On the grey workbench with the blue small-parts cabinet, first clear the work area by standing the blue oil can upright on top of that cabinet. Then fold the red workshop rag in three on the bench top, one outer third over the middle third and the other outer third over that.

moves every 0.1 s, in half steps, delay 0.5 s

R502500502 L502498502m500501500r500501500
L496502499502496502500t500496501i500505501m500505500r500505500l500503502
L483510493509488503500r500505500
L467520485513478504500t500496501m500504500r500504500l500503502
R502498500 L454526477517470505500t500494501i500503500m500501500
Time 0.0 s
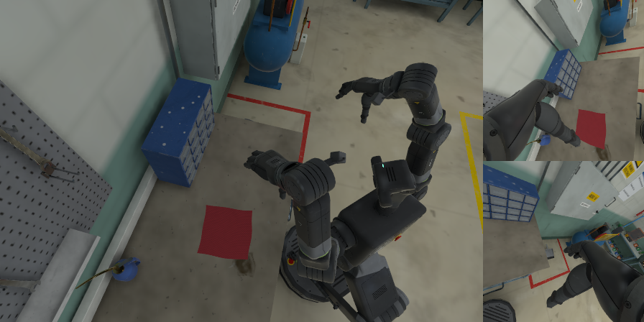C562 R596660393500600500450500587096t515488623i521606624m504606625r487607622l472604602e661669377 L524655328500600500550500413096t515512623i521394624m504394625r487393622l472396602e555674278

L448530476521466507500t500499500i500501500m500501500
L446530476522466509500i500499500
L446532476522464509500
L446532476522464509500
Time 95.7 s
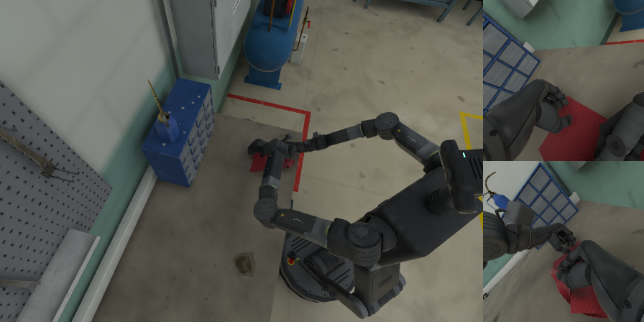C562 R558777410435519427427510568000t515539624i519551626m505549625r487547622l473549609e669721420 L534787423499600500566501425021t515471624i521435625m504435625r487435622l473432609e534733326

hold
hold
R515498504 Lt500500501
R528496510502500498500
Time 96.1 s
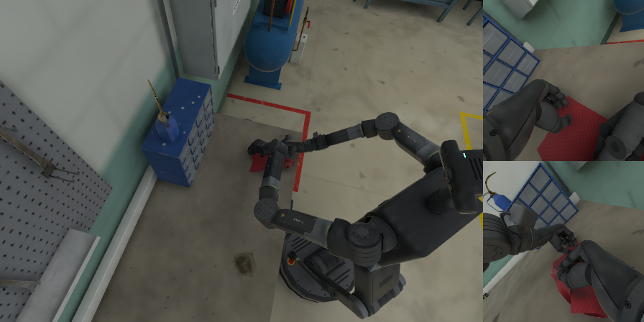C562 R558777410435519427427510568000t515539624i519551626m505549625r487547622l473549609e669721420 L534787423499600501566501425021t515471624i521436625m504435625r487435622l473432609e535733327

R537498515504500497500 L504508497i500498501
R537498515505498495500 Li500498500
R532500513507498495500 Lt501500500
R526498512509500493500
R522502511509500493500 Lt502500500
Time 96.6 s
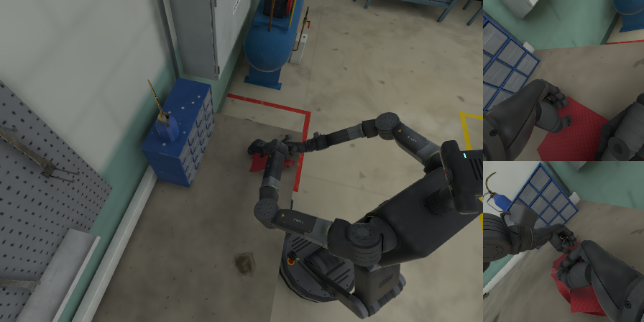C562 R560777411435519427427511568000t515539624i519551626m505549625r487547622l473549609e671720421 L534787423499600501566501425021t514471624i521436625m504435625r487435622l473432609e535733327

R518502511509500493500
R516502510509498493500
R515502508509500493500 Lt502500500i500499501
R511500504505500495500
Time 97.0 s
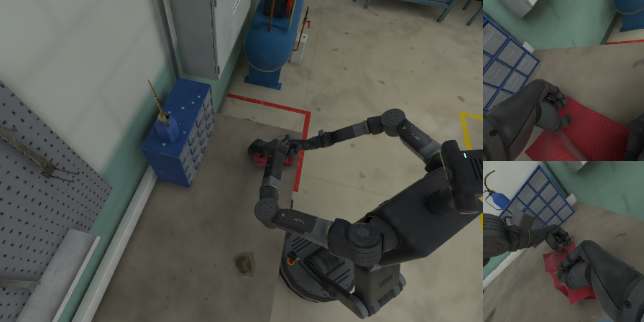C562 R566777414436525427427510568000t515539624i519551626m505549625r487547622l473549609e675717423 L534787423499600500566501425021t514471624i521435625m504435625r487435622l473432609e535733327

Lt503501501
Lt502501500
hold
hold
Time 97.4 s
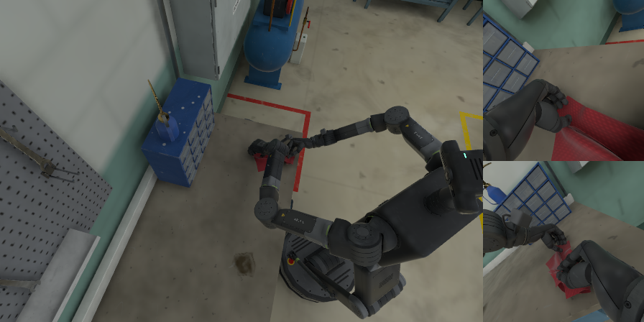C562 R569778416438533429428510568000t515539624i519551626m505549625r487547622l473549609e678714424 L534787423499600500566501425021t514471624i521435625m504435625r487435622l473432609e535733327

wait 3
R490496487498500500500
R478494473496500503500 Lt500500501
R470492460495500505500
R469494458497500505500
R473494456497500505500
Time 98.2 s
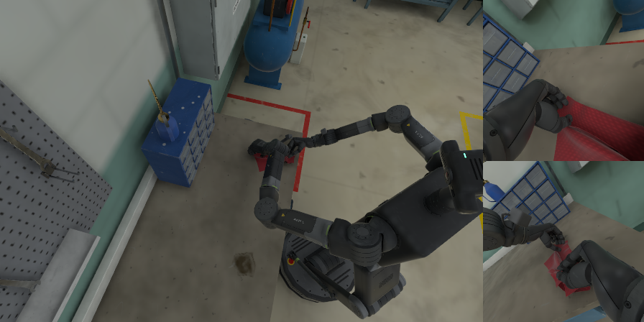C562 R570778416438534429428510568000t515539624i519551626m505549625r487547622l473549609e678714425 L534787424499600501566501425021t516471624i521436625m504435625r487435622l473432609e535733327

R477494457497500505500 Lt500501500
R483496456
R487496455496500503500
R491498457496500503500
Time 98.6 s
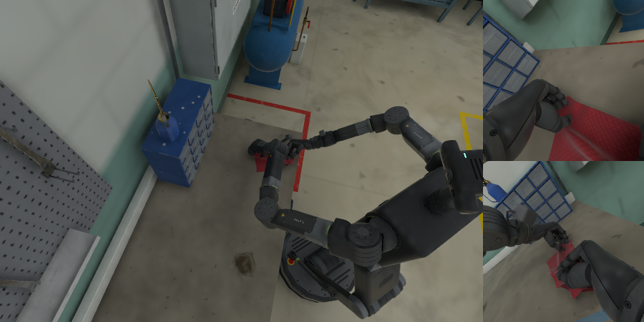C562 R566777411437531429428510568000t515539624i519551626m505549625r487547622l473549609e676717423 L534787424499600501566501425020t516471625i521435626m504435625r487435622l473432609e535733327

R492500463496500503500 Li501498500
R494498477 Lt499501500
R498498488
Li500499500
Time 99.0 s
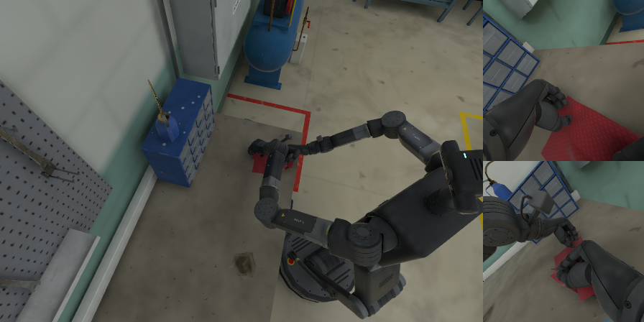C562 R561777403437528428427510568000t515539624i519551626m505549625r487547622l473549609e676723421 L534787424499600501566501425021t516471625i521435626m504435625r487435622l473432609e535733327

hold
Lt500501500
hold
hold
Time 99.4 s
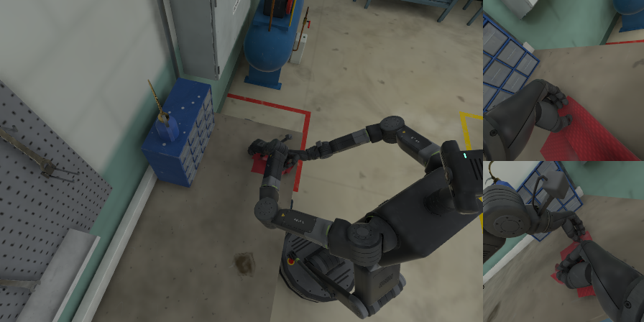C562 R560776397436526427427510568000t515539624i519551626m505549625r487547622l473549609e677727420 L534787424499600501566501425021t515471624i522435625m504435625r487435622l473432609e535733327

R502498498
Lt500498500i499500500r500504500l500505500
R502500498 Lt501493499i499503500m500501500
Lt501489497i500505499m500502499
Lm500503499r500502500l500502500
Lt500495499m500502500r500502500l500502500
Lt500501501i500499501
L501508496t500504502m500499501
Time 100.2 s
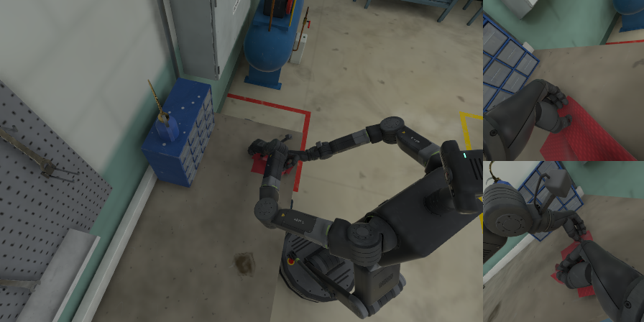C562 R560777396436526427427510568000t515539624i519551626m505549625r487547622l473549609e677727420 L534787424499600501566501425021t515471624i521435625m504435625r487437622l472435610e535733327

Lm500500501r500501500l500502500
Lr500502500
Lt499503501
L497508494l500501500
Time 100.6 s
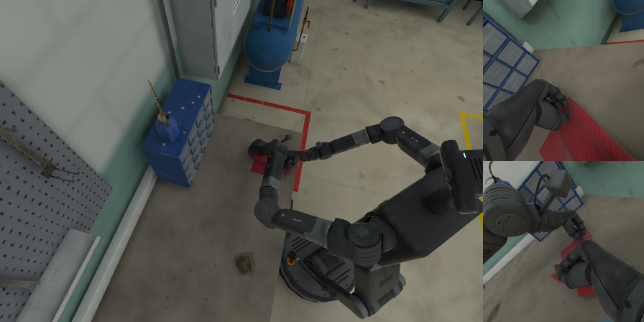C562 R560777396436526427427510568000t515539624i519551626m505549625r487547622l473549609e677727420 L534788424499600501566501425007t516462622i521440624m504438624r487440622l473438609e535734327

L489508494498502498500t499503501
L481508493498504498500r500501500
L477508493498504500500t500503501
L477506493498504500500l500501500
L479506493498506500500
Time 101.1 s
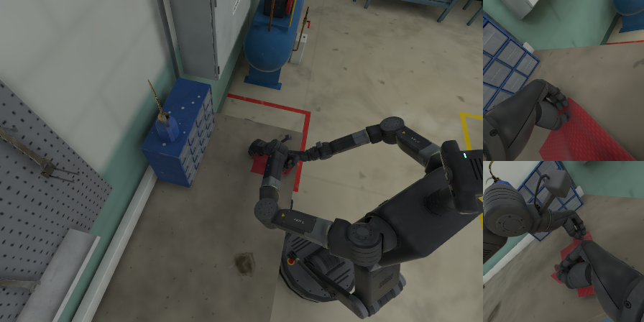C562 R560777396436526427427510568000t515539624i519551626m505549625r487547622l473549609e677727420 L534788424499600501566501425008t516463623i521440624m504439625r487442622l473440609e535734327

L483506495
L489508496
R502498498
hold
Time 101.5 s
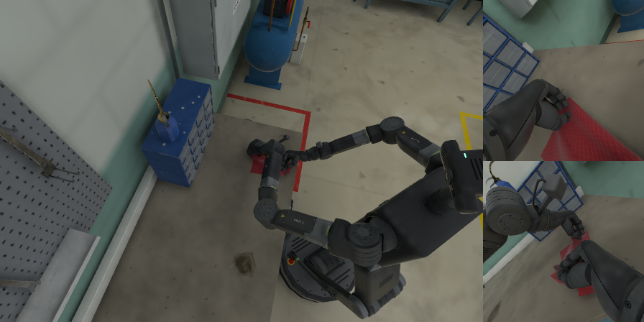C562 R560777396436526427427510568000t515539624i519551626m505549625r487547622l473549609e677727420 L531788423500600501564501423010t516465623i521440624m504439625r487443622l473441609e534733326

hold
L498480498t498502501i500498501r500499500l500499500
L495462495500502502500t498512502i500488502m500489502r500488502l498489502
L494444487509508505500t499528502i500472502m500474502r500471503l497474501
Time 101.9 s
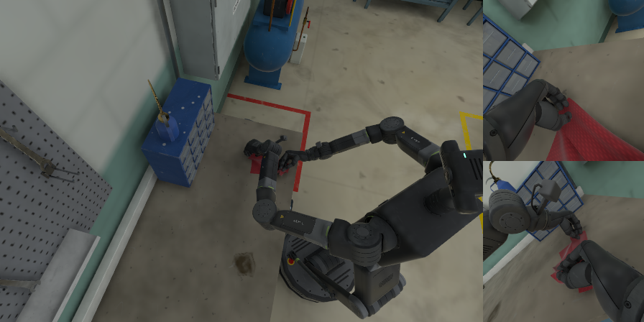C562 R560777396436526427427510568000t515539624i519551626m505549625r487547622l473549609e677727419 L528788423500600500562500422011t517466624i521440625m504439625r487443622l473442609e533732325

L496444472515516506500t500535500i500466500m500471501r501466501l499468498
L500452462519522507500t500527498i500475498m500474498r501471498l501473494
L503466455522526509500i500488498m500485498r500484497
L507478452522528511500r500492498l501492497
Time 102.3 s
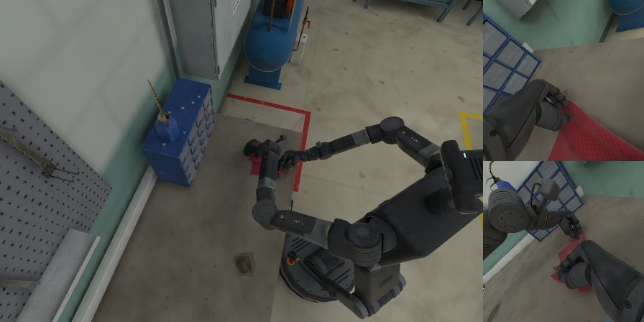C562 R560777396436526427427510568000t515539624i519551626m505549625r487547622l473549609e677727419 L527785423500600500562500422018t515469625i521436626m504436626r487440622l472439610e532731325

L505480453524528511500
L507480452524528509500t500501500
L507482452524528509500
L509484454524528509500
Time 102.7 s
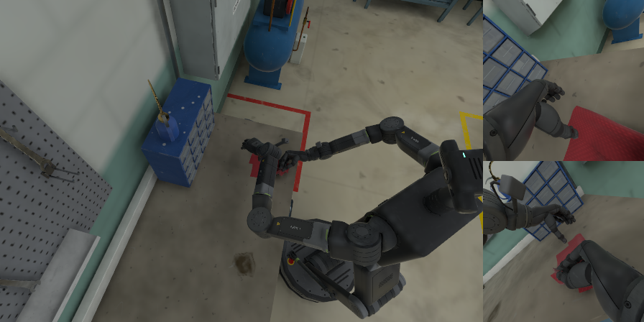C562 R560777396436526427427510568000t515539624i519551626m505549625r487547622l473549609e677728419 L527776417495599512551512415086t515504625i521402625m504403625r488403622l471404606e526729312

L507488456524526509500
L510490460523526507500
L510492462523526505500
L513496466523526503500
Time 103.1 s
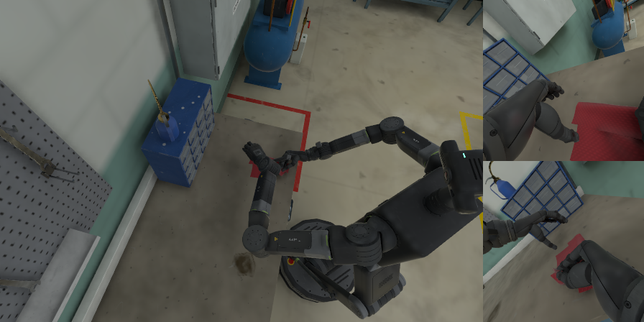C562 R560777396436526427427510568000t515539624i519551626m505549625r487547622l473549609e677727420 L527772409493596528534529410090t515506624i521401625m504401625r488400622l472402606e522728296

L514500470521524503500
L518504473521524503500
L518504475520522501500
L519506477520522499500
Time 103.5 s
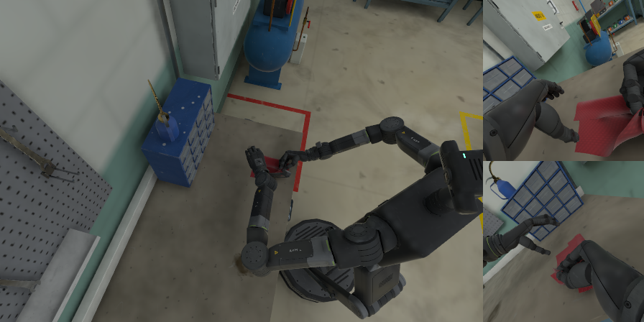C562 R560777396436526427427510568000t515539624i519551626m505549625r487547622l473549609e677727420 L529770401494590544516544412090t515506624i521401625m504401625r488400622l472402606e522725282

L519508479520522499500
L519512481520520499500
L519512481518520499500
L518512483518520499500
